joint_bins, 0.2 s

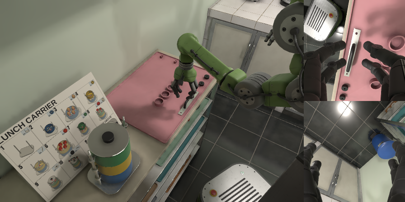R joints 32 -24 76 59 123 144 27, 409 -398 200, 0 0 -100, 42 91 0, 126, tips 18 -74 147, 18 74 147, -18 74 147, -18 -74 147. L joints 6 -31 72 59 131 132 -19, 415 236 124, -8 0 -100, 81 59 -7, 29, tips 18 23 147, 18 -23 146, -18 -23 147, -18 23 147. Torso joints 840. Base. Camera -148 760 859, 59 -37 -72, -53 -85 0

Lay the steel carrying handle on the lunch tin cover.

128 128 128 128 128 128 128 255 128 128 128 128 128 128 128 128 128 128 128 128 110 132 112 135 141 107 138 59 128 128 128 128 128 128 128 128 128 128 128 128 128 128 128 128
